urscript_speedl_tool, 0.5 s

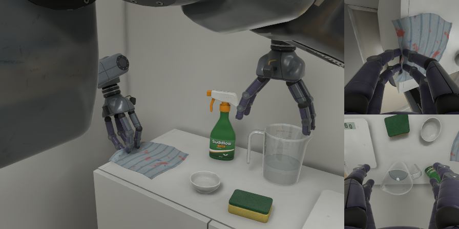R 269 293 792, 0 100 0, -81 0 59, 151, tips 22 -87 176, 22 87 176, -22 87 176, -22 -87 176. L -139 471 993, 31 92 -22, 75 -38 -54, 0, tips 22 10 178, 22 -8 178, -22 -8 178, -22 11 178. Camera 1290, 0 34 94, 100 -1 0

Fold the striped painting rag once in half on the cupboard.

speedl(in_tool([0.000, 0.000, 0.000, 0.00, 0.00, 0.00]), a=5) # right
rq_move(0) # right
set_thumb([0.000, 0.000, 0.000]) # right
set_index([0.000, 0.000, 0.000]) # right
set_middle([0.000, 0.000, 0.000]) # right
set_ring([0.000, 0.000, 0.000]) # right
speedl(in_tool([-0.001, 0.023, -0.001, 0.74, 0.00, 0.00]), a=5) # left
rq_move(254) # left
set_thumb([0.000, -0.015, -0.008]) # left
set_index([0.000, 0.024, -0.012]) # left
set_middle([0.000, 0.022, -0.012]) # left
set_ring([0.000, -0.017, -0.010]) # left
